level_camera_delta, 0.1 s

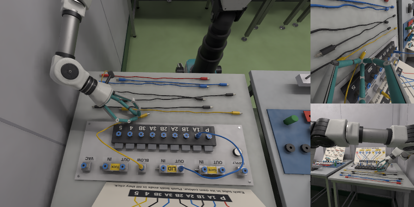R -84 625 246, 64 75 -18, 41 -53 -74, 7, tips 0 -11 199, 8 5 199, -9 5 198. Base. Camera 654, -1 90 43, 100 1 0

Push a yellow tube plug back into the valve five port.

R500501500500500500503t500500500i502501501m498501501 B500500500
